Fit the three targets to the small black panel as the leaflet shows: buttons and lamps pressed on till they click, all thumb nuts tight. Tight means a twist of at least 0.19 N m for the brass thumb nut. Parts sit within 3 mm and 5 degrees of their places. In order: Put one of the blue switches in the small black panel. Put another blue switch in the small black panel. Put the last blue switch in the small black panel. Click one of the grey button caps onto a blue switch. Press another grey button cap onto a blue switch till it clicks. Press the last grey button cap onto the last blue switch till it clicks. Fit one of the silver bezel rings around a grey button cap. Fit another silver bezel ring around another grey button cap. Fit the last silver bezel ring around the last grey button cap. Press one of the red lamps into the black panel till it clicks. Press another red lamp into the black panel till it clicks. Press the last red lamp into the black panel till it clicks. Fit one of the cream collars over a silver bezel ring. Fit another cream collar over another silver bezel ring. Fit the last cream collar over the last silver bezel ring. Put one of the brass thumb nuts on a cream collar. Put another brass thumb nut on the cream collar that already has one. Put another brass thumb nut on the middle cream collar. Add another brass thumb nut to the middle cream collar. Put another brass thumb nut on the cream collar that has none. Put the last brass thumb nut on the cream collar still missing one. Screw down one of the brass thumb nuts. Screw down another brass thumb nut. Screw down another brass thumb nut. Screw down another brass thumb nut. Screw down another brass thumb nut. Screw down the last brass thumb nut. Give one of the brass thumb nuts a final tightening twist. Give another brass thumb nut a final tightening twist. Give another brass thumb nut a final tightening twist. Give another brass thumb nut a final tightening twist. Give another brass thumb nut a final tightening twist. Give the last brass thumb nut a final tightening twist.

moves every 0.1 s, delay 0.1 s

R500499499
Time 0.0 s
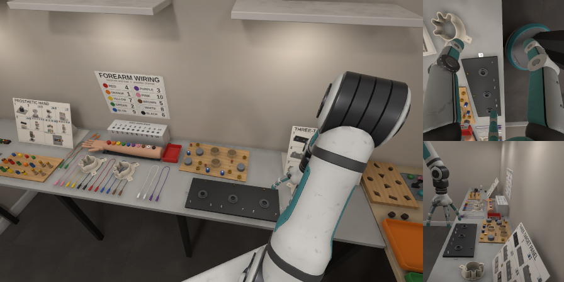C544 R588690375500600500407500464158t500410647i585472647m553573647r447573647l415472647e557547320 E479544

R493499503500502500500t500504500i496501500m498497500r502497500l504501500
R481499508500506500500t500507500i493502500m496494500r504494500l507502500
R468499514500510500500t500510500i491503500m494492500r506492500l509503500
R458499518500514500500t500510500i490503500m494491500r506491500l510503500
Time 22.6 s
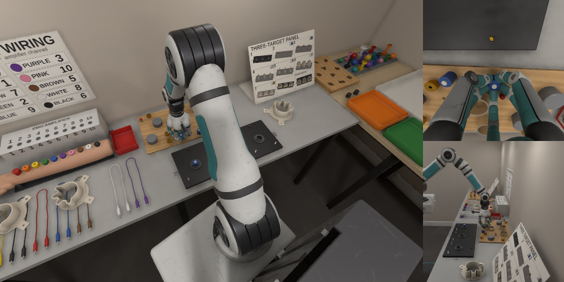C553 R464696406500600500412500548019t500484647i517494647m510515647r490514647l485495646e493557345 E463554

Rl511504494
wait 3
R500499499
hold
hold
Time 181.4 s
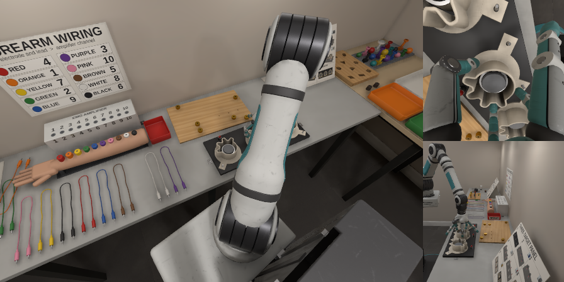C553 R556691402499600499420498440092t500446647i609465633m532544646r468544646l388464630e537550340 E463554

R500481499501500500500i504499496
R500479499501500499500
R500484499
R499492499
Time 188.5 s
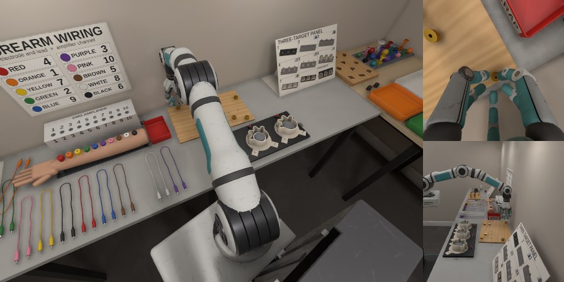C553 R456686454500600500457500590033t500475647i523493646m515520646r486520646l477493646e491588364 E463554

hold
hold
R498506504
R496514509
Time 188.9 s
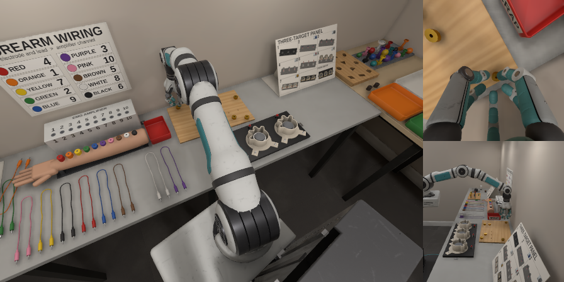C553 R457687454500600500457500590033t500475647i523493646m515520646r486520646l477493646e490590365 E463554

R497522507
R499523503
R500518500
R501511499
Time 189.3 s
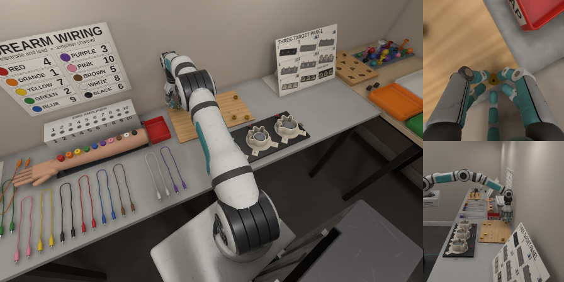C553 R455696457500600499457500590033t500475647i523493646m515520646r486520646l477493646e489599367 E463554

R501504499
R501501499
hold
Rt500504500i497501500m498498500r502498500l503501500
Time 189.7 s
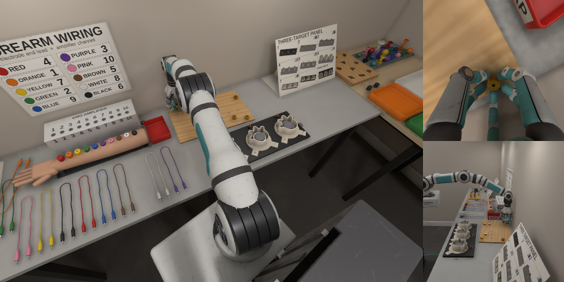C553 R455698457500600500457500590033t500475647i523493646m515520646r486520646l477493646e489599367 E463554

Rt500508500i494502500m496495500r504495500l506502500
Rt500511500i491503500m494492500r506492500l510503500
Rt500506500i495501500m497496500r503496500l505502500
Rt500500499i495502500m500499500r503496500l505502500
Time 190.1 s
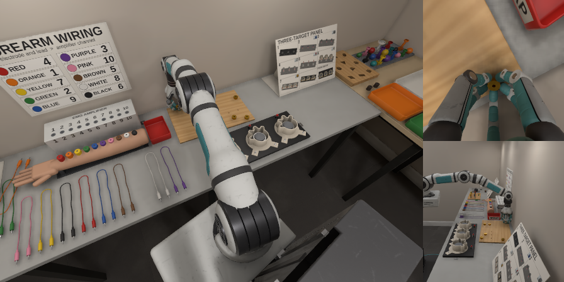C553 R455698457500600500457500590022t500482648i518494647m511516648r489515648l483494648e489599367 E463554

Rt500505497i496501497m497495497r503496497l504501497
Rt500509495i490503494m493490494r506491494l510503494
Rt500513494i485505491m490486491r509487491l515505491
Rt500513494i484505491m490486491r509487491
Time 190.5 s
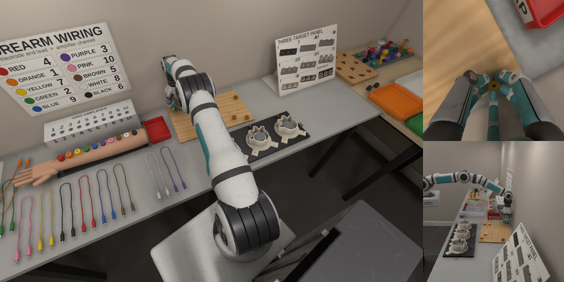C553 R455698457500600500457500590020t500483647i517495647m511515647r490514646l485495646e489599367 E463554

Rl514505492
hold
Rm491485491
hold
R500492499
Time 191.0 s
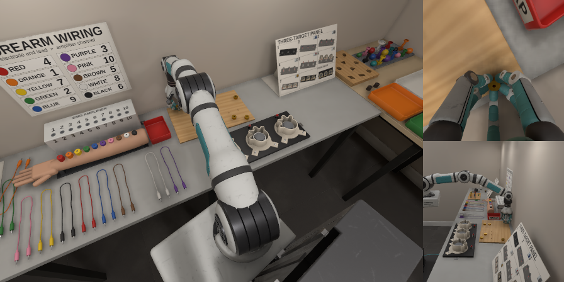C553 R455698457500600500457500590019t500483647i517495646m510516647r490514646l485495646e489599367 E463554

R500480499
R504468497500499500500
R510459494500496500500
R521462488501493501500m492485491l513506492
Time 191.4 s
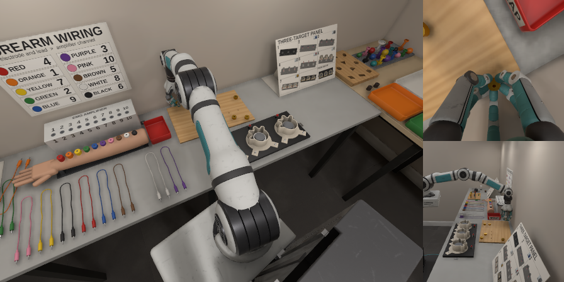C553 R457686456500600500455500589019t500483647i517495646m510516647r490514646l485495646e491590365 E463554

R534474481501492501500
R543487477500491501500
R546494475500491501500
R547498475500491501500
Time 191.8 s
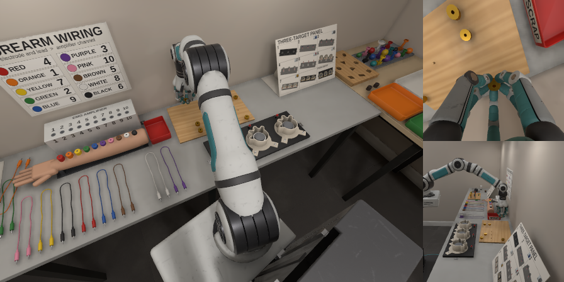C553 R476679445497600501442497582019t500483647i517495646m511515647r490514646l485495646e500571358 E463554

R546499474500491501500
R546499475500491501500
R546499475500491501500
R546499475501491500500
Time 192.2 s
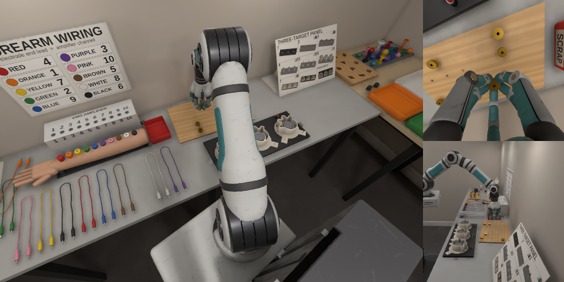C553 R493680436495600501433496574019t500483647i517495646m511515647r490514646l485495646e509560352 E463554

R546499474501491500500m493484491
R546498474500490501500
R546499475500490501500
R546499475501491500500
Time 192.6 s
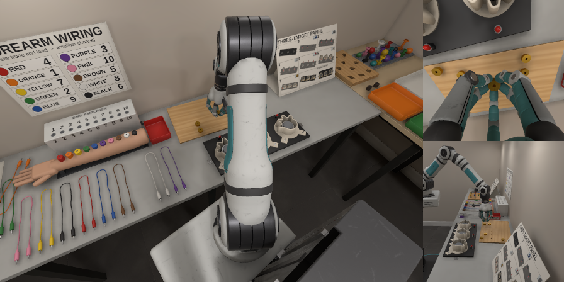C553 R513679426494600502423494563019t500483647i517495647m511515647r490514646l485495646e518552345 E463554

R546499474501491500500
R545499474501491501500
R545499475501491501500
R546499475501491500500
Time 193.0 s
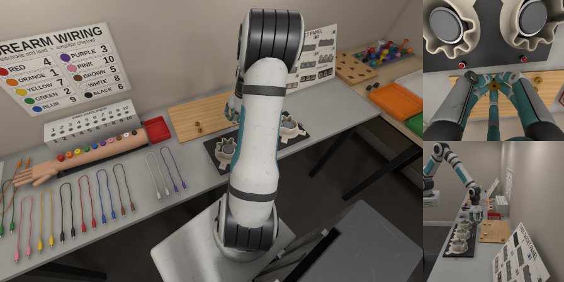C553 R533680415492600503415492552019t500483647i517495647m511515647r491514646l485495646e527548339 E463554

R546499475501491500500
R545499474501491500500
R545499475500491500500
R540499477500492500500i484505491l512506493
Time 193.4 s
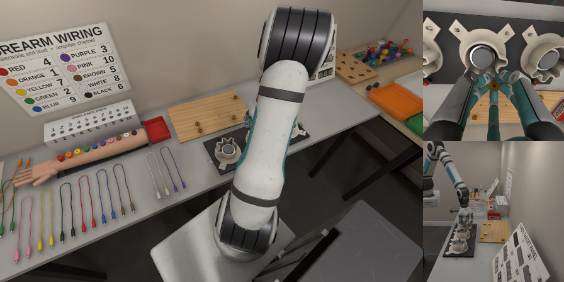C553 R552679405491600503409490540019t500483647i517495647m511515647r491514646l485495646e535545334 E463554

R533499481501494500500
R523499487501496500500
R510499494500498500500
hold
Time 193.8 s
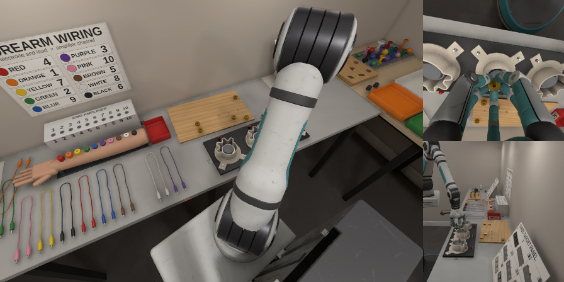C553 R562679399490599504406489534019t500483647i517495647m511515647r491514646l485495646e539545331 E463554

hold
hold
R500499499t501512493m492484490r507487492l512505493
R499499499
hold
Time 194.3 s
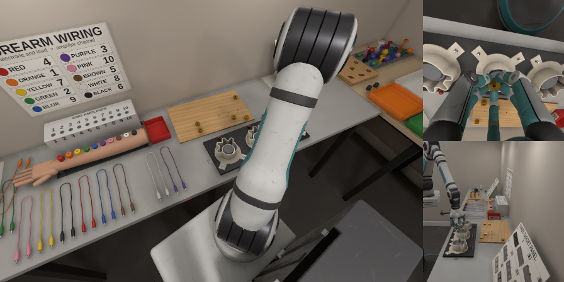C553 R562679399490599503406489534019t500483647i517495647m511515647r490514646l485495646e539545331 E463554

hold
hold
B499498500
B496491500
B493480500
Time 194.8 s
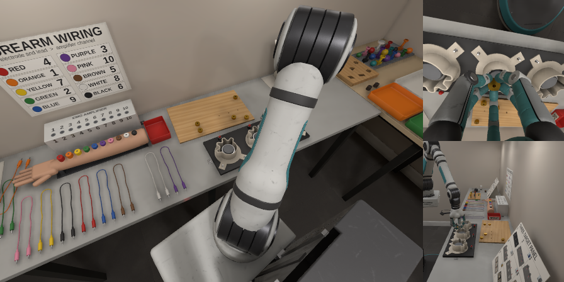C553 R562679399490599503406490534019t500483647i517495647m511515647r490514646l485495646e541545332 E463554

R502500500 B489470500
Rt501512494i484506490l512505493 B486462500
B483457500
B482453500
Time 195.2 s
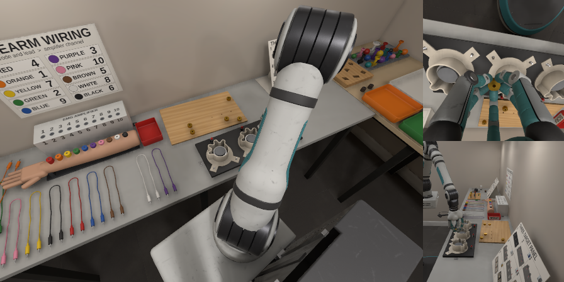C553 R562679399490599503406490534019t500483647i517495646m511515647r490514646l485495646e542545332 E463554

B481451499
B482451499
B483454500
B484459500
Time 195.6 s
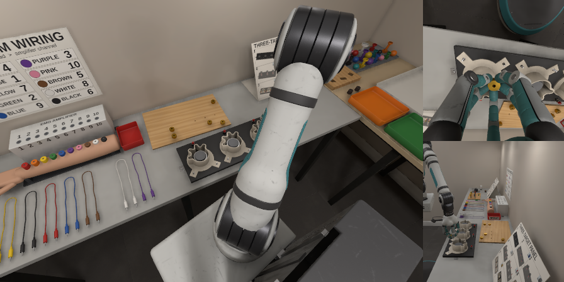C553 R562680399490599503406489534019t500483647i517495646m511515647r490514646l485495646e541545332 E463554

B487466500
B491475500
B494485500
hold
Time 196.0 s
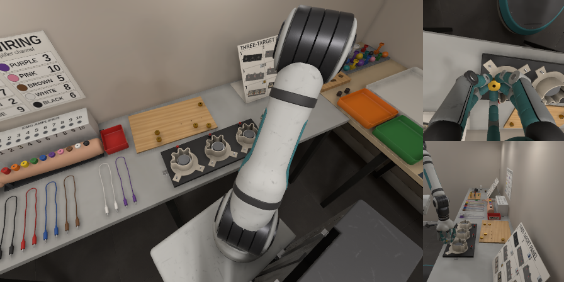C553 R561680399490599503406489534019t500483647i517495646m511515647r490514646l485495646e538545331 E463554

hold
hold
hold
hold
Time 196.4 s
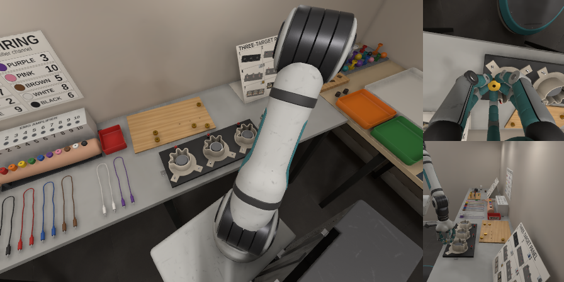C553 R562679399490599503406490534019t500483647i517495646m511515647r490514646l485495646e539545332 E463554

Rt501512494m491484490r507488493l511505494
Rt501512494
Rt501512494
Rt501512494
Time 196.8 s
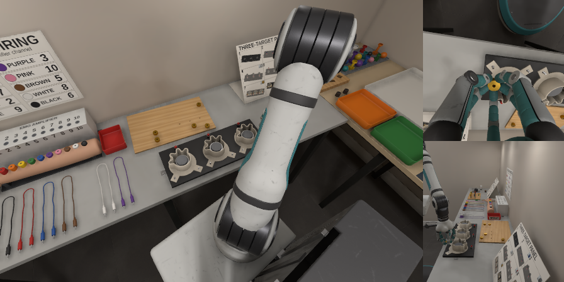C553 R562680399490599503406489534019t500483647i517495646m511515647r490514646l485495646e539545331 E463554

Rt501512494l512505493
R500502499t501512494
R499512499t501512493
R498519499t501512494
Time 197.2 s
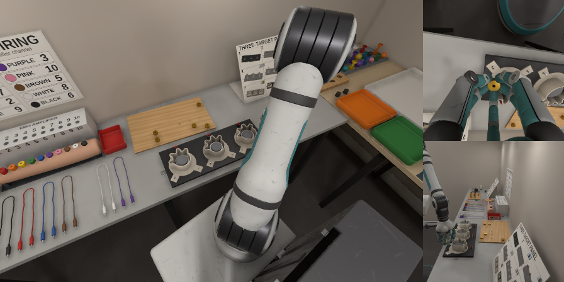C553 R562682399490599504406489534019t500483647i517495646m511515647r490514646l485495646e540546333 E463554

R499518499t501512494
R500511499t501512494i484505490
Rt501512494
R499500499t501512494
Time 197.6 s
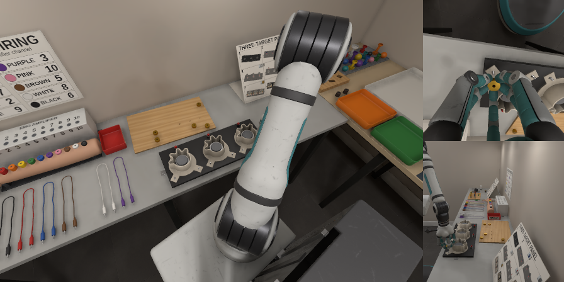C553 R562687399490599503406489534019t500483647i517495646m511515647r490514646l485495646e541548336 E463554

Rt501512494i484505491
Rt501512493
R500501499t501512493
R500507499500500499500t501512494
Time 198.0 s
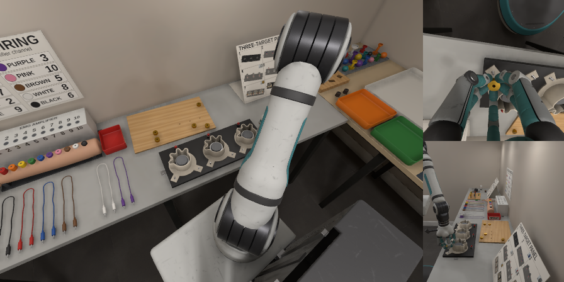C553 R562688399490599503406489534019t500483647i517495646m511515647r490514646l485495646e541548336 E463554

R500511499499500499500t501512494
R499512499t501512494m492483490
R500509499t501512494
R500507499t501512494
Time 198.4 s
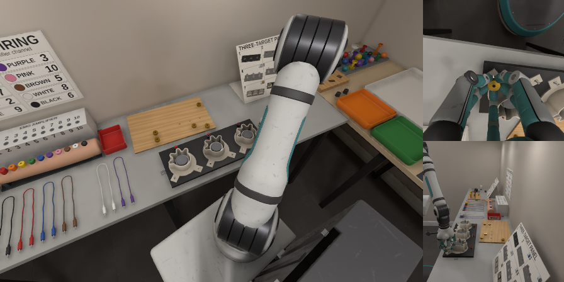C553 R562693399491600502406491534019t500483647i517495646m511515647r490514646l485495646e542551339 E463554

R500505499t501512494
R499504499t501512494
R500503499t501512494
R500501499t501512494l511506494
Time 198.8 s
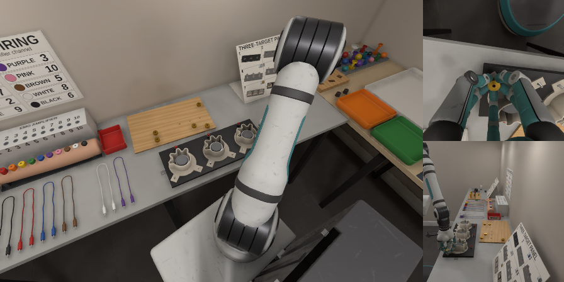C553 R562695399491600502406491534019t500483647i517495646m511515647r490514646l485495646e543552340 E463554

Rt501512494r508489493
Rt501512494
Rt501512493l512506493
Rt501508496i489503494m495489494r505492496l508504496
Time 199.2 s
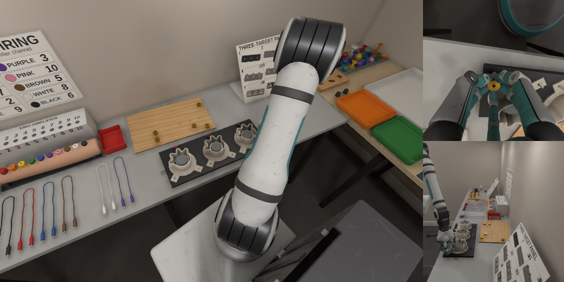C553 R562695399491600502406491534019t500483647i516495646m511515647r490514646l484495647e543552340 E463554

Rt500502499i497501499m499497499r501498499l502501499
Rt500499500i501500500m500501500r499500500l499500500
hold
Rt500499499i501500499m500500499r499500499l499500499
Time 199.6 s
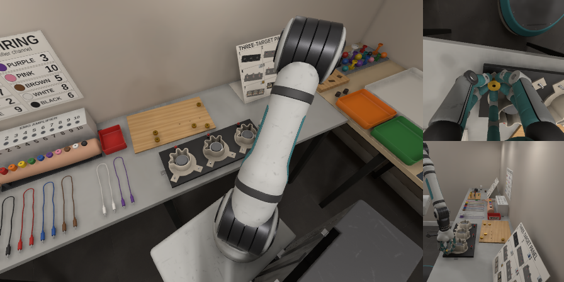C553 R562695399491600502406491534023t500482647i518494647m511517647r489516647l483495647e543552340 E463554

Rm501500499r500501499
Rt500496500i503499500m503502500r498503500l496499500
Rt500494500i505498500m504504500r497505500l494498500
Rt500496500i504498500m503503500r497503500l496498500
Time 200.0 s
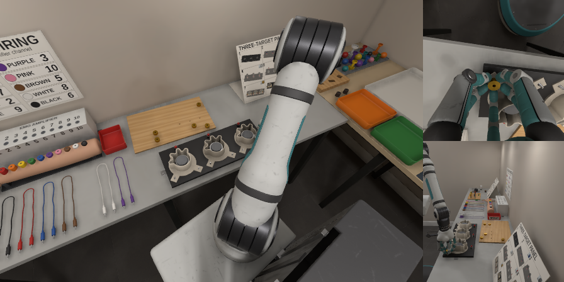C553 R562695399491600502406491534028t500478647i520494646m514518647r487518647l480494647e543552340 E463554

Ri502499500m501501500r499501500l498499500
Rm499499500
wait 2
R500487499
R497474501t500499500i501500500m501501500r499501500l499500500
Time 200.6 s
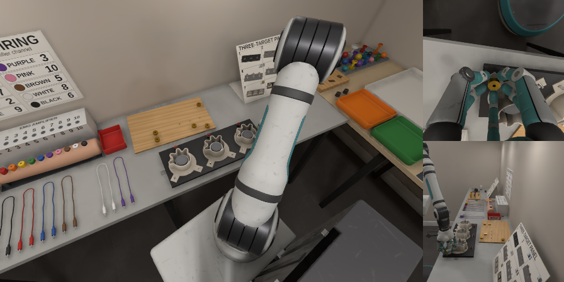C553 R562695399491600502406491534031t500476647i523493646m514519647r486519647l478493647e542551339 E463554

R486469510500500499500
R473474520500501499500
R463484528499502499500
R459493532499502499500
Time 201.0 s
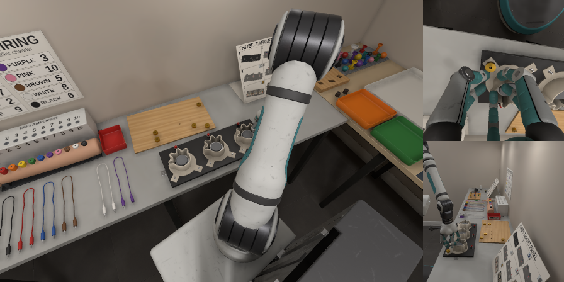C553 R554683405492600503407492535033t500475647i523493646m515520647r485520647l477493647e535548338 E463554

R458499533499502499500
R458500533500503499500
R458499532500503499500
R458499532500502499500
